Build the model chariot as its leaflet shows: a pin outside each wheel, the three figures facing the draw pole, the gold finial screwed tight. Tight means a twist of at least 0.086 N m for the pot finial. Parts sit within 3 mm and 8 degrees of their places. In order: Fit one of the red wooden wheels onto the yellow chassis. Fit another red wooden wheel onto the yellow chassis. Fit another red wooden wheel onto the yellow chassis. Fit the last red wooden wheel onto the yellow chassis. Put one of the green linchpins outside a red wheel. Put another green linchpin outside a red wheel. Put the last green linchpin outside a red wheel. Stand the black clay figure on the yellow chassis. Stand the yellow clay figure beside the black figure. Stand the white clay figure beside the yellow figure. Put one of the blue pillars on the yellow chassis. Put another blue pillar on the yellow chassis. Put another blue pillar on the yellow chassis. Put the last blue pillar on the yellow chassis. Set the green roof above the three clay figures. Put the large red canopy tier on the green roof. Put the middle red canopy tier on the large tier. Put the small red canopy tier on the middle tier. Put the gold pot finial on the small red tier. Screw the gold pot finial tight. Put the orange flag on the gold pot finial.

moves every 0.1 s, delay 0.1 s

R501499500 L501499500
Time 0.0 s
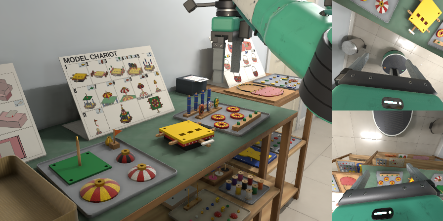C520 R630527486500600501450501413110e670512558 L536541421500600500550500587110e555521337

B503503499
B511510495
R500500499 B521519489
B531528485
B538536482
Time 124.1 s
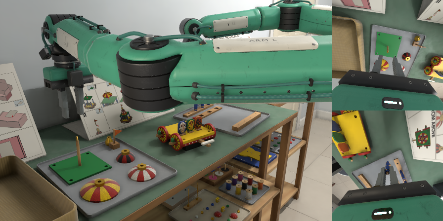C520 R523577525500600500443500582013e615511539 L440571441500600500575500566030e496527366

R495489444
R495488445
R495488445
R495488445
R495489445
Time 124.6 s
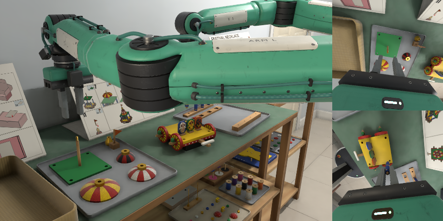C520 R519571497500600500443500582013e605507531 L440571441500600500575500566030e496527367

R495491446
R496500451
R497511460e481503478
R499522475e486510485
R500527487
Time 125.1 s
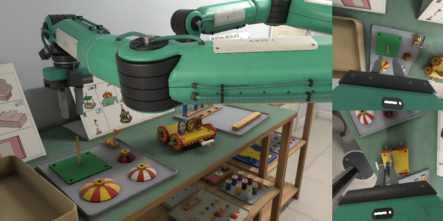C520 R515572469500600501443499582013e593506517 L440571441500600500575500566030e496527367

R501527496
R501522499
R501513500
hold
R502499500500500500500
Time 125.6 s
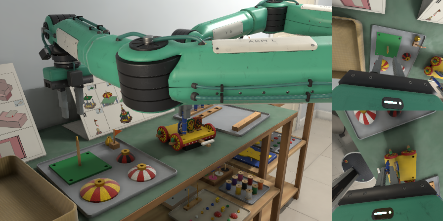C520 R515583467500600500443500582013e591512517 L440571441500600500575500566030e496527367

hold
hold
R501499501
hold
R501499501
hold
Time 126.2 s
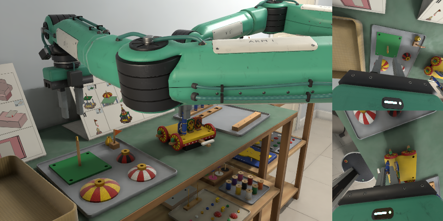C520 R515583467500600500443500582013e591512517 L440571441500600500575500566030e496527367

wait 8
R502499499
hold
hold
hold
R502504501
R502509501
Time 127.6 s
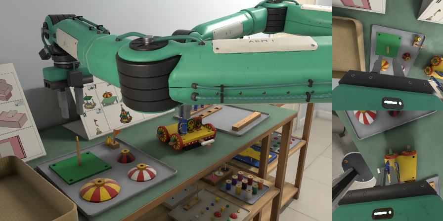C520 R515583467500600500443500582013e591512517 L440571441500600500575500566030e496527367

R502510500
R502507500
R502503500
hold
R502500500499500500500
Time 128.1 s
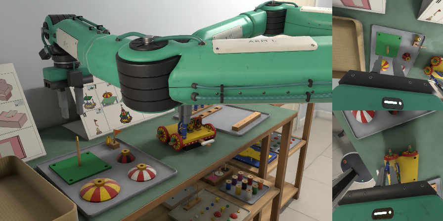C520 R515587467500600501443499582013e591514517 L440571441500600500575500566030e496527367

hold
hold
R502501499
R502503499
hold
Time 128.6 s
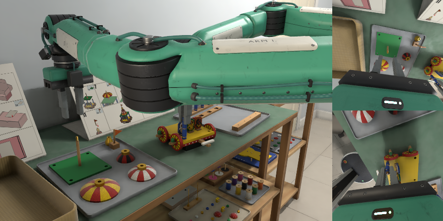C520 R515588467500600500443500582013e591514517 L440571441500600500575500566030e496527367

R501501500
hold
hold
R501500500500500500515
hold
hold
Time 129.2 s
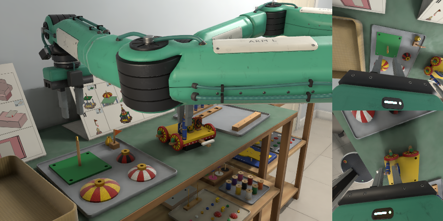C520 R515588467500600500443500582028e591515517 L440571441500600500575500566030e496527367

hold
hold
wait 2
R502486500
R502472502
R504461509
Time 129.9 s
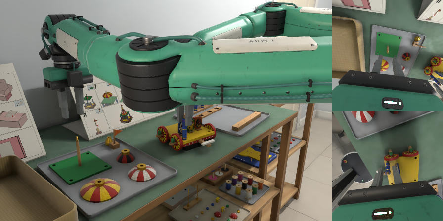C520 R515587467500600500443500582028e591514517 L440571441500600500575500566030e496527367

R506459519
R508470534
R510485546
R512497552
R512501553
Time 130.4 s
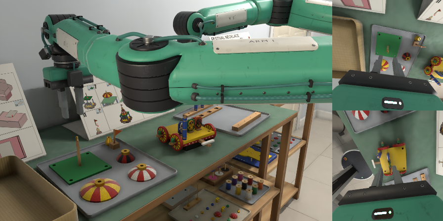C520 R518571480500600500443500582028e599506525 L440571441500600500575500566030e496527367

R512503552
R512503551e521504519
R511503552e521502517
R511502553
R512503553
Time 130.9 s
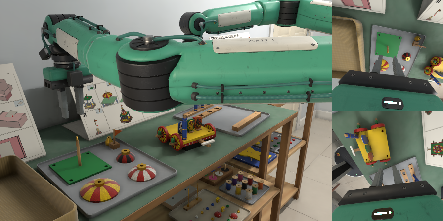C520 R524572508500600500443500582028e612507536 L440571441500600500575500566030e496527366

R512503553
R512503552
R512503552
R511504550
R510507547
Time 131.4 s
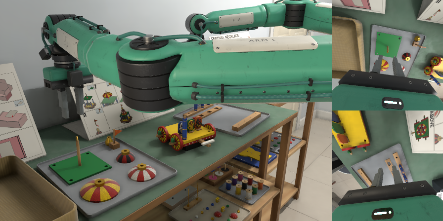C520 R531575538500600499443501582028e624511544 L440571441500600500575500566030e496527366

R509516537
R507524525
R504525513
R502522506
R501512501501500501500
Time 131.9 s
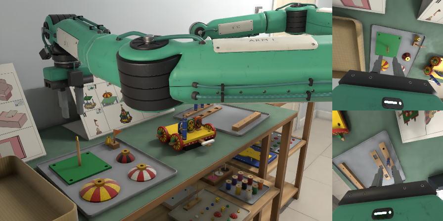C520 R534584552501600499443501582028e626516546 L440571441500600500575500566030e496527366

hold
hold
hold
hold
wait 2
R500499499
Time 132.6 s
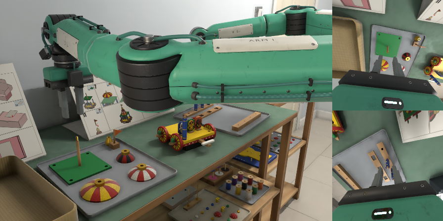C520 R534587553500600500443500582028e627518546 L440571441500600500575500566030e496527366

hold
hold
hold
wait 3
R501508499
R501516499
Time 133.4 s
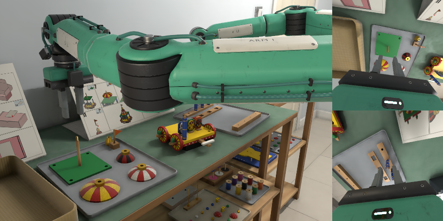C520 R534587553500600500443500582028e626518546 L440571441500600500575500566030e496527366

R501519499
R501514500
R501507499
R501501499
hold
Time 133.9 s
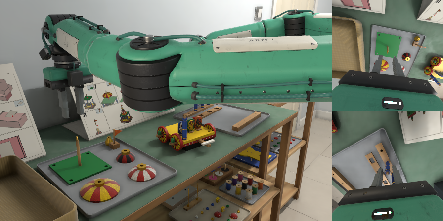C520 R534595553500600500443500582028e626521546 L440571441500600500575500566030e496527366

R501499500500499500472
hold
R501499499500500500500
hold
hold
hold
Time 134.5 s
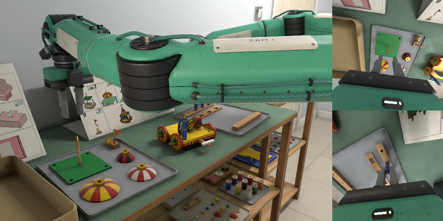C520 R534595553500600500443500582013e625521546 L440571441500600500575500566030e496527366

R501486499e496493498
R499472495e497486498
R494462484e492483495
R488464471e485485491
R481473460e478490486
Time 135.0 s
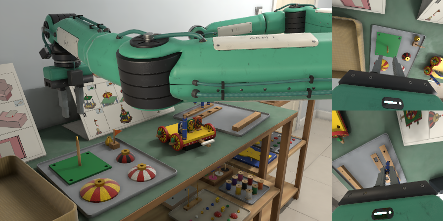C520 R532584548500600500443500582013e625516545 L440571441500600500575500566030e496526366

R477483454e471491482
R478492451
R477491451
R477491450
R477492451
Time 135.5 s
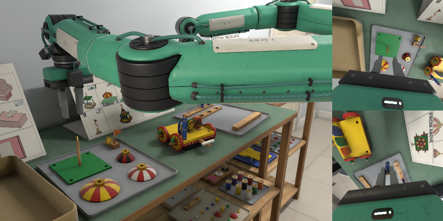C520 R519576524500600500443500582013e613511537 L440571441500600500575500566030e496527367

R477492450
R477492451
R478493451
R479496454
R482507461
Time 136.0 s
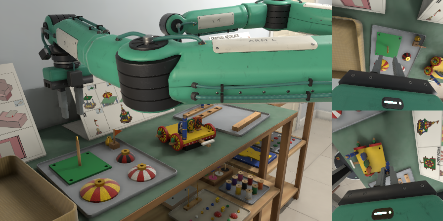C520 R506573499500600500443500582013e597510523 L440571441500600500575500566030e496527366

R488518472
R494523485
R498521495
R501513499
hold
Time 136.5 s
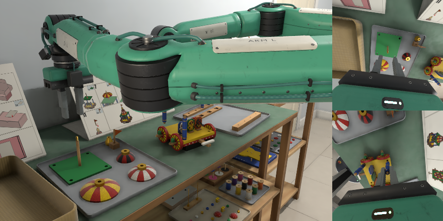C520 R500583488500600500443500582013e589516514 L440571441500600500575500566030e496527367

hold
hold
hold
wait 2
R502499501
hold
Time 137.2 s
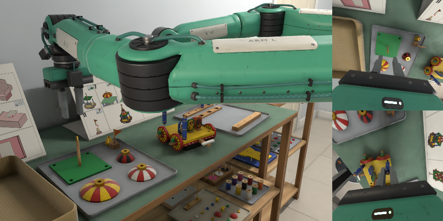C520 R500583488500600500443500582013e589516514 L440571441500600500575500566030e496527366

hold
R502499500
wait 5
R502504500
R502509500499500500500
R502510500
R502507501
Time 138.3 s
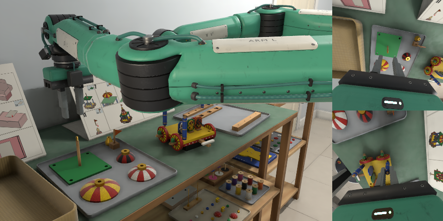C520 R501585488500600500443500582013e589517515 L440571441500600500575500566030e496527367

R502503500
hold
hold
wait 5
R502501500
R502503500
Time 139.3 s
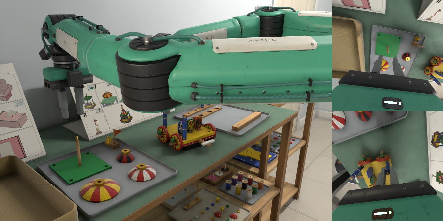C520 R501587488500600500443500582013e589518515 L440571441500600500575500566030e496527366

hold
hold
hold
R502500500500500500516
hold
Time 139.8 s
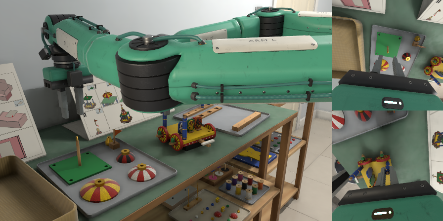C520 R501588488500600500443500582014e589519515 L440571441500600500575500566030e496527366

hold
hold
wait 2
R502485500
R503470502
R508459511
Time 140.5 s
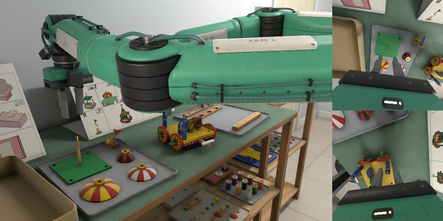C520 R501585488500600500443500582029e590516515 L440571441500600500575500566030e496527367

R514460522
R521472536e521483523
R526489546
R528499550
R528502551
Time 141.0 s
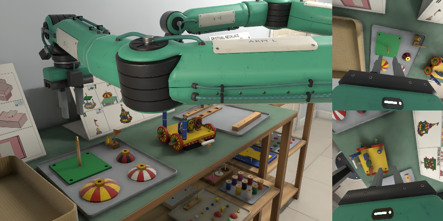C520 R510572505500600500443500582029e602509528 L440571441500600500575500566030e496527367

R529503550
R528503549
R528502551
R528502550
R529503551
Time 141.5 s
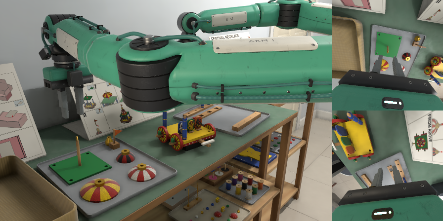C520 R523573528500600499443500582029e616510539 L440571441500600500575500566030e496527366

R529503550
R528504549
R526507545501500500500e519503510
R522516538
R516523528
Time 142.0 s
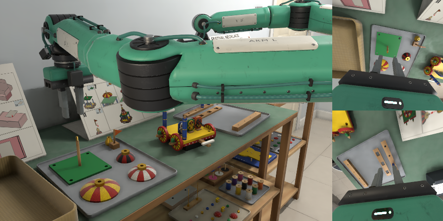C520 R538576554500600499443500582029e631512548 L440571441500600500575500566030e496527366

R509527515
R504523507
R502514501
hold
hold
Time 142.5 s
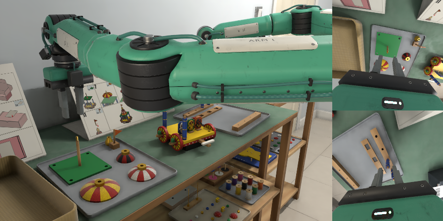C520 R543587562500600500443500582029e634517549 L440571441500600500575500566030e496527367

hold
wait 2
R500499499
R499499498
hold
hold
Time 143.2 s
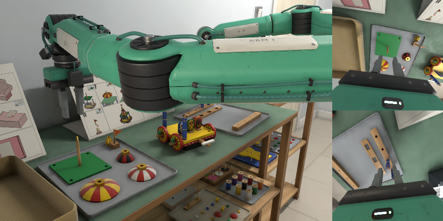C520 R542587562500600500443500582029e634517549 L440571441500600500575500566030e496527367

hold
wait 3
R501508500
R502516501
R502518500
R501513500
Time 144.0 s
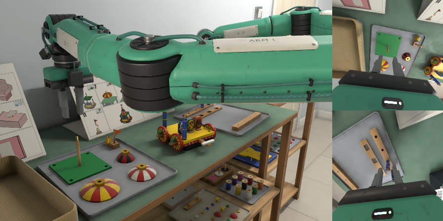C520 R542591562500600500443500582029e633519549 L440571441500600500575500566030e496527366

R501508499
hold
hold
R501498500500500500471
hold
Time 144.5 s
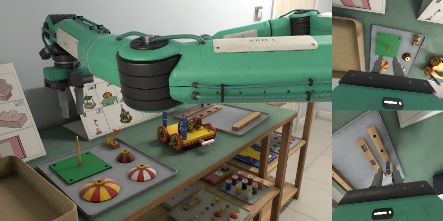C520 R542595562500600500443500582029e633521549 L440571441500600500575500566030e496527366

hold
hold
hold
hold
R501486498
R501473495
